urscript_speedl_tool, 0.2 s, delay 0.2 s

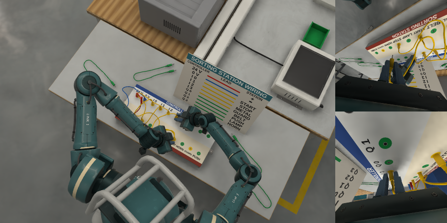R 62 1439 396, -58 76 27, -42 1 -91, 15. L 25 1314 255, 42 90 14, -31 0 95, 11. Base. Camera 1511, 1 96 28, 100 -1 0

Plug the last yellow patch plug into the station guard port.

speedl(in_tool([0.005, 0.002, -0.006, -0.01, 0.01, 0.01]), a=5) # right
rq_move(187) # right
speedl(in_tool([0.000, 0.000, 0.000, 0.00, 0.00, 0.00]), a=5) # left
rq_move(255) # left
set_base([0.000, 0.000, 0.00])
